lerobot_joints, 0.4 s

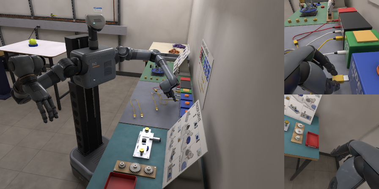R joints -19 64 60 123 83 -99 7, 370 -525 315, 0 0 -100, 100 0 0, 96, tips 17 -13 122, 29 106 123, 6 107 125, -18 107 121. L joints 51 74 -65 98 -127 105 2, 498 410 47, 41 31 -86, 71 -70 8, 2, tips 18 -34 123, 25 -59 124, 6 -45 63, -14 -43 56. Torso joints 618. Base. Camera 1128 -827 789, -54 70 -46, 78 63 4
{"right_j1.pos": -18.7, "right_j2.pos": 63.7, "right_j3.pos": 59.9, "right_j4.pos": 123.3, "right_j5.pos": 82.6, "right_j6.pos": -99.1, "right_j7.pos": 6.8, "right_grip.pos": 100, "right_thumb_x.pos": 16.9, "right_thumb_y.pos": -12.6, "right_thumb_z.pos": 122.0, "right_index_x.pos": 29.1, "right_index_y.pos": 106.0, "right_index_z.pos": 123.5, "right_middle_x.pos": 5.6, "right_middle_y.pos": 106.9, "right_middle_z.pos": 124.6, "right_ring_x.pos": -18.0, "right_ring_y.pos": 106.8, "right_ring_z.pos": 121.1, "left_j1.pos": 51.4, "left_j2.pos": 74.1, "left_j3.pos": -64.6, "left_j4.pos": 98.0, "left_j5.pos": -127.2, "left_j6.pos": 104.8, "left_j7.pos": 1.9, "left_grip.pos": 2, "left_thumb_x.pos": 18.3, "left_thumb_y.pos": -33.7, "left_thumb_z.pos": 123.5, "left_index_x.pos": 24.6, "left_index_y.pos": -59.1, "left_index_z.pos": 124.3, "left_middle_x.pos": 5.6, "left_middle_y.pos": -45.1, "left_middle_z.pos": 63.2, "left_ring_x.pos": -13.6, "left_ring_y.pos": -43.3, "left_ring_z.pos": 56.3, "t1.pos": 618.0, "forward.pos": 0.0, "left.pos": 0.0, "turn_left.pos": 0.0}

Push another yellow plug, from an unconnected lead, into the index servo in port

{"right_j1.pos": -18.7, "right_j2.pos": 63.7, "right_j3.pos": 59.9, "right_j4.pos": 123.3, "right_j5.pos": 82.6, "right_j6.pos": -99.1, "right_j7.pos": 6.8, "right_grip.pos": 100, "right_thumb_x.pos": 16.8, "right_thumb_y.pos": -12.6, "right_thumb_z.pos": 122.0, "right_index_x.pos": 29.1, "right_index_y.pos": 105.9, "right_index_z.pos": 123.5, "right_middle_x.pos": 5.6, "right_middle_y.pos": 106.9, "right_middle_z.pos": 124.6, "right_ring_x.pos": -18.0, "right_ring_y.pos": 106.8, "right_ring_z.pos": 121.1, "left_j1.pos": 51.6, "left_j2.pos": 74.0, "left_j3.pos": -64.5, "left_j4.pos": 97.1, "left_j5.pos": -127.2, "left_j6.pos": 104.5, "left_j7.pos": 1.2, "left_grip.pos": 0, "left_thumb_x.pos": 21.7, "left_thumb_y.pos": -47.0, "left_thumb_z.pos": 119.4, "left_index_x.pos": 23.5, "left_index_y.pos": -46.3, "left_index_z.pos": 119.2, "left_middle_x.pos": 5.6, "left_middle_y.pos": -44.9, "left_middle_z.pos": 63.8, "left_ring_x.pos": -13.5, "left_ring_y.pos": -43.4, "left_ring_z.pos": 56.4, "t1.pos": 618.0, "forward.pos": 0.0, "left.pos": 0.0, "turn_left.pos": 0.0}
